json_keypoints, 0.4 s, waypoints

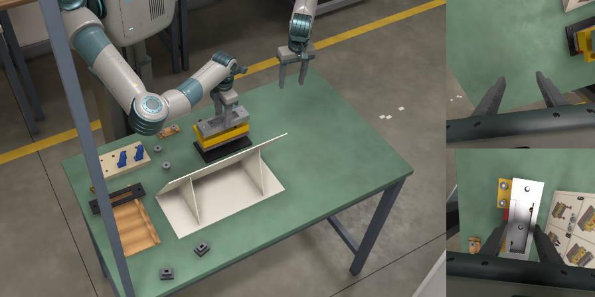R 436 86 139, 2 0 -100, 98 -21 2, 56. L 490 375 187, -1 -1 -100, -41 -91 1, 68. Base. Camera 1385 -773 1506, -47 43 -77, 66 76 2
{"right": {"points": [433.7, 85.9, 258.7, 399.3, 94.4, 137.9, 473.5, 78.2, 139.5]}, "left": {"points": [490.5, 375.4, 306.8, 472.0, 334.6, 187.1, 507.8, 414.9, 186.5]}, "base": [0.0, 0.0, 0.000]}

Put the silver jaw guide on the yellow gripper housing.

{"right": {"points": [436.1, 86.9, 255.5, 405.2, 93.4, 135.2, 469.6, 79.5, 135.9]}, "left": {"points": [490.2, 375.2, 307.0, 471.8, 334.4, 187.3, 507.5, 414.8, 186.7]}, "base": [0.0, -0.1, 0.000]}
